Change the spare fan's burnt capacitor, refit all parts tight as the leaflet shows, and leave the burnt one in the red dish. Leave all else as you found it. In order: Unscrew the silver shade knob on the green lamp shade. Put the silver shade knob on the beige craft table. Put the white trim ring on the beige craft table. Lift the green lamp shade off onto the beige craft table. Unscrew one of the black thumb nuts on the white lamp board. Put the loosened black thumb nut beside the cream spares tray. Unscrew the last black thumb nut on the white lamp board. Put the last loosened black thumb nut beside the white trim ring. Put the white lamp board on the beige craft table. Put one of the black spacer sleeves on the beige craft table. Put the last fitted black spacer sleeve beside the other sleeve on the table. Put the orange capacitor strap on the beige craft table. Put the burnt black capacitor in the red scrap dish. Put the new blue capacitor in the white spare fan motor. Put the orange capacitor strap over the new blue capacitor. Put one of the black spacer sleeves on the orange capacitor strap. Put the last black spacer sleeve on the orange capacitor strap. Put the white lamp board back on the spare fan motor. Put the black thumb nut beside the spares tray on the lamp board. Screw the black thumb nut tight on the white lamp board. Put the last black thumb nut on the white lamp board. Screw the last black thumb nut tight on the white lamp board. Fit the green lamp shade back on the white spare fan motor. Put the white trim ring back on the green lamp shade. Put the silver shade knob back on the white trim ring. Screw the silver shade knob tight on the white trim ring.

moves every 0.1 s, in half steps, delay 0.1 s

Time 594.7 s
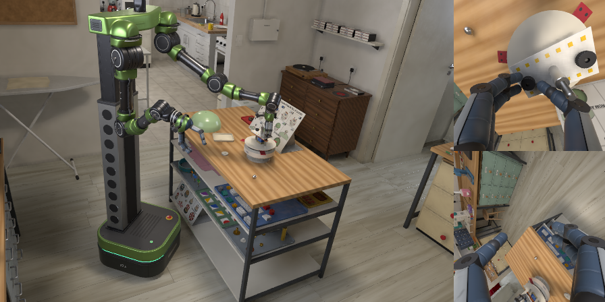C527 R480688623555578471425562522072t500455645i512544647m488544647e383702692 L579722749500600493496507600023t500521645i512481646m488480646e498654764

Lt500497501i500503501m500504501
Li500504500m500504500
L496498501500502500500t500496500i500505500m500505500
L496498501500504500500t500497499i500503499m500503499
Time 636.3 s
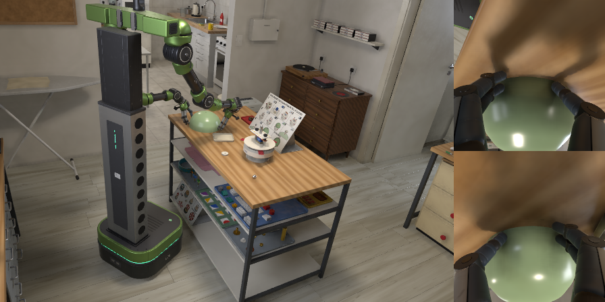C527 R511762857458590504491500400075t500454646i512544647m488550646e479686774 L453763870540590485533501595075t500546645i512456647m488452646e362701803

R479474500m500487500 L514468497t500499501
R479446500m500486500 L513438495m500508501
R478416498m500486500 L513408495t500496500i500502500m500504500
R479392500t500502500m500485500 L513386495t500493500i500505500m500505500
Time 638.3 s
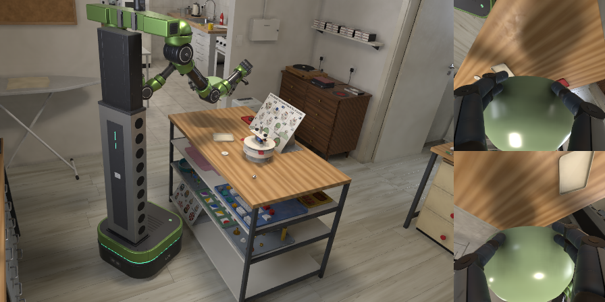C527 R522698860457590504491500400076t500452645i512544647m488548647e488677780 L464699874540591486532501595074t500545645i512458647m488449646e380694817

R510498513m500473497 L541494500
R501500511t500510501 L533496497t500497500
R494500510m500472496 L525496495
Rt500511500 L519496494
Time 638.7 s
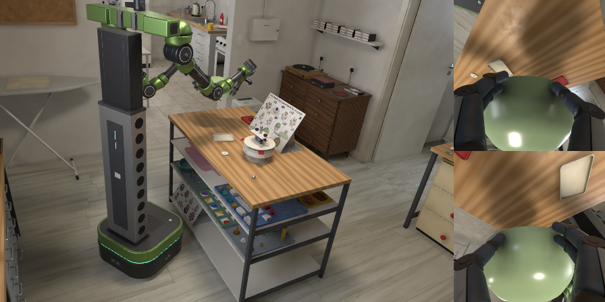C527 R527698861457590504491500400076t500452645i512544647m488547647e492673782 L470698875540591486532501595074t500545645i512459647m488449646e384692819

Rm500472496
hold
Rt500510500m500472496
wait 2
B499497499
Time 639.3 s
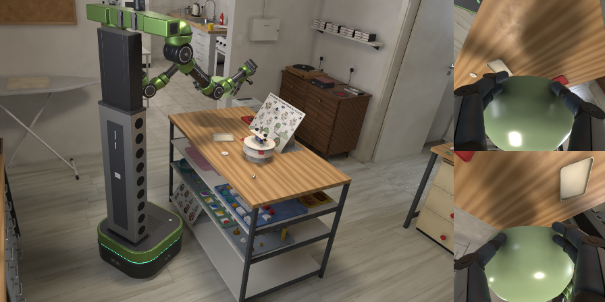C527 R528698861457590504491500400073t500454645i512544647m488546646e492673783 L471698875540591486532500595074t500545645i512459647m488449646e384692819

Rm500471496 B494487494
B487473488
L520494482 B481461482
Rm500471496 B477452477
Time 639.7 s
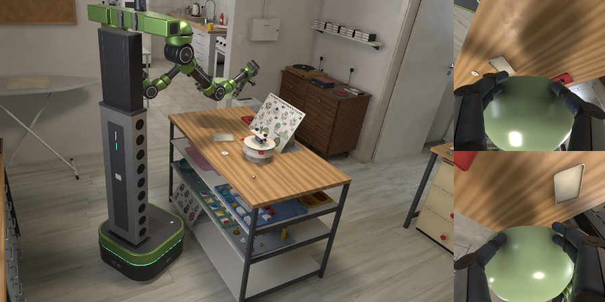C527 R534698853458591504489499401073t500454645i512544647m488545646e496673776 L477699868540590484534501594074t500545645i512459647m488449646e389692814

Rt500510500 B475447474
R484502501500500504500 B475447474
Rm500471496 B477452477
B481460481
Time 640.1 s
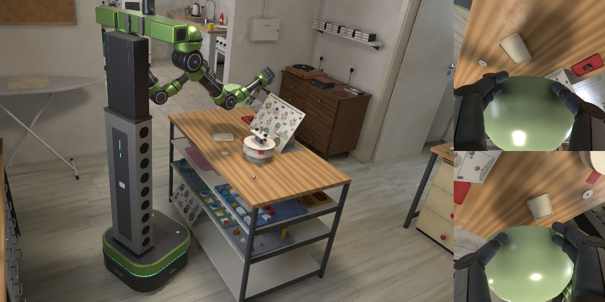C527 R557698818458590508482500402072t500455646i512544647m488544647e510673748 L501698837538591483541500591074t500545645i512459647m488449646e406692794

Lt500496500 B486471486
Rm500473496 Lt500495500i500501500m500508500 B493485492
R476500515 B497492496
B496487494
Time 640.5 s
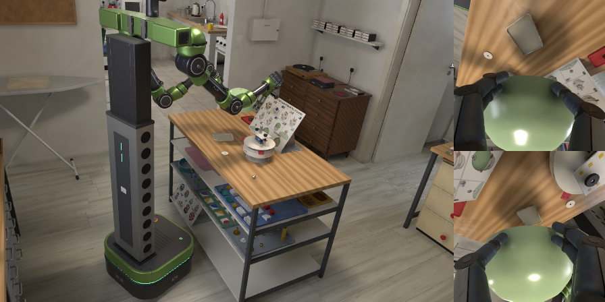C527 R565698802458590509478500402071t500455646i512544647m488543647e518673730 L510698824538591481544500590074t500545645i512459647m488449646e416692781

B492474488
Rm500474496 Lm500507501 B488461482
Rt500508500 Lt500496501 B484451478
Lt500497501i500499500 B482446476
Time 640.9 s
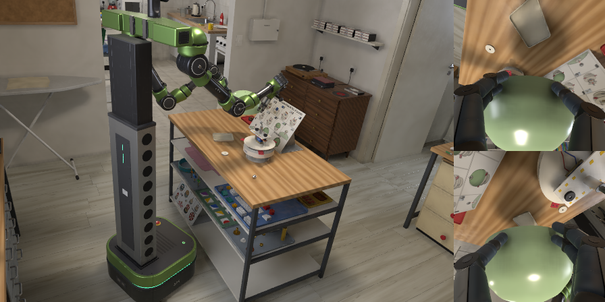C527 R574698788459591510475499403071t500455646i512544647m488543647e525673718 L520699812538590479548501588074t500545645i512459647m488449646e424692772

Lt500497500m500506500 B482445476
Lt500496500i500500499m500507500 B484449478
Rm500475496 Lt500494500i500502500m500508500 B486457481
Rt500508499 B490468485
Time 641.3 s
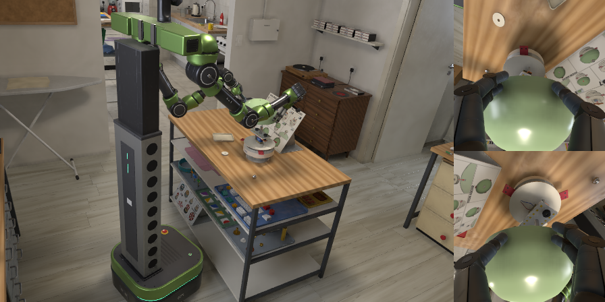C527 R594698753459590514468500405071t500455646i512544647m488543647e538673689 L541698780535591478554500584074t500546645i512459646m488449646e441692750

Li500501500 B494480490
Lt500495500
Rt500507500 Lt500496500i500499500m500507500
Rm500476496 Lt500497500i500498500m500506500
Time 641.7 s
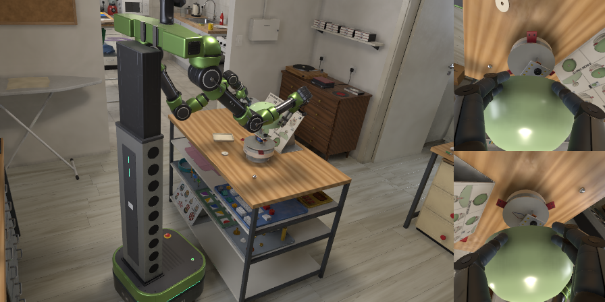C527 R598698743459590515466500406071t500456645i512544647m488543647e543672677 L546698772535591477556500583074t500546645i512460646m488449646e448692741

hold
Rm500476497 Lt500498500i500498500m500505501
Rm500477497 Lt500497500
Rt500506500 Lm500506501
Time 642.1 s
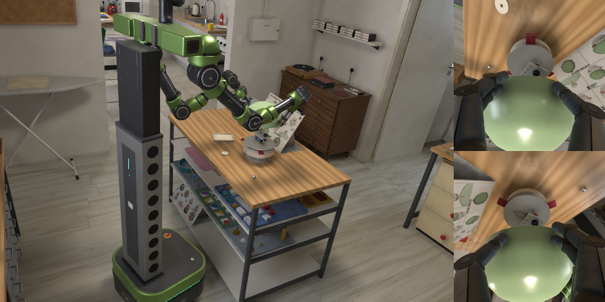C527 R598698744460590514466499406071t500455645i512544647m488543646e542672677 L546698773535591476555500583075t500546645i512459646m488449646e448692741

Lt500495500i500501500m500507500
Rm500478497 Lt500493500i500502500m500508500
hold
Lt500494500
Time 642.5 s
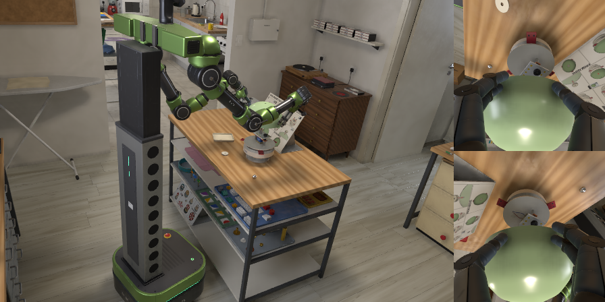C527 R598698743460590514466500406071t500455645i512544647m488543646e543673677 L546698772535591476555500583074t500546645i512459647m488449646e448692741

Rm500479497 Lt500495500m500508501
Lt500496500i500499500m500507501
Rt500505501m500479498
R482522510 L510518487t500497500i500498500
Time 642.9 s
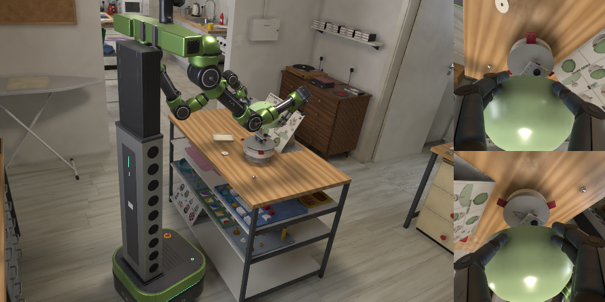C527 R598698744460590514466500406071t500455645i512544647m488543646e542673677 L546698772535591476555501583074t500546645i512460647m488449646e448692741

R482552510m500480498 L509548489m500506500
R480582511 L509578489t500496500i500499500
R480596511 L507592487t500495500i500501500m500507500
R480600511t500505500m500481498 L507596487m500507501
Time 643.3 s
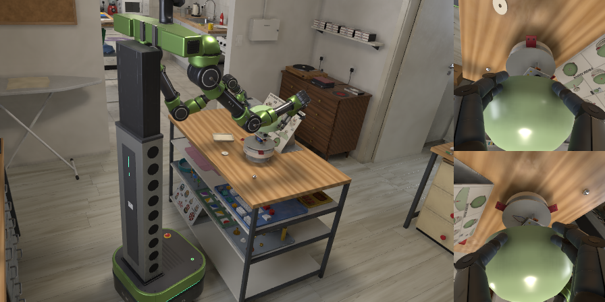C527 R598706744460590515466500406071t500455646i512544647m488543647e541674677 L546706772535591476555501583075t500546645i512458647m488449646e446693740

R482598510 L509594486
R480584508t500504500m500482498 L510578487
R480566508 L510560487t500496501
R480548508 L510542487
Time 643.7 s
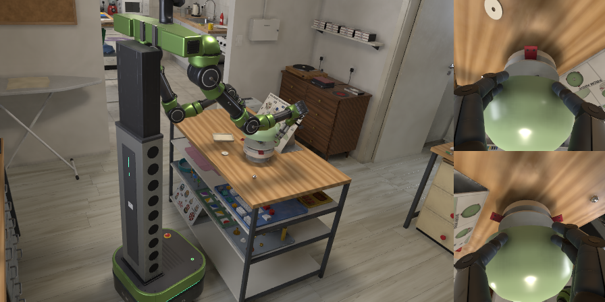C527 R598720744459590514466500406070t500456646i512544647m488543647e540676676 L546721772535591476555501583075t500546645i512459647m488449646e441696738

R482538510 L510530487
R482528510m500483498 L511522489t500494500m500507500
R482522510t500503499 L511514489t500493500i500501500m500508500
R482514510 L511508489
